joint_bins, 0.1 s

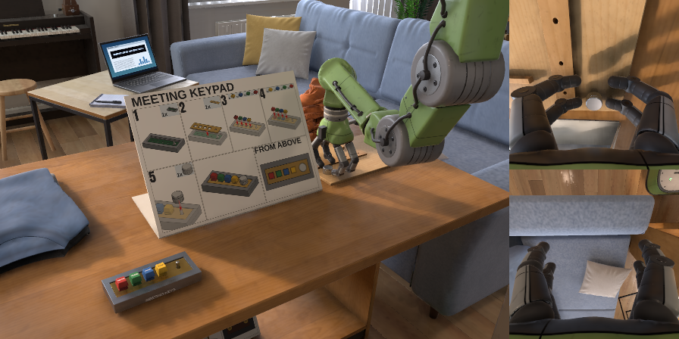R joints 60 67 -11 51 130 134 -20, 388 -734 208, 0 0 -100, 0 100 0, 126, tips 18 -74 147, 18 74 147, -18 74 147, -18 -74 147. L joints -15 -2 20 84 138 128 150, 456 80 12, 0 -5 -100, -100 0 0, 34, tips 18 25 130, 18 -25 130, -18 -25 131, -18 25 131. Torso joints 761. Base. Camera -363 841 574, 75 -48 -46, -53 -85 1

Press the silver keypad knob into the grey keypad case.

128 128 128 128 128 128 128 255 128 128 128 128 128 128 128 128 128 128 128 128 128 127 128 128 128 128 127 65 128 125 128 128 130 128 128 130 128 128 126 128 128 128 128 128
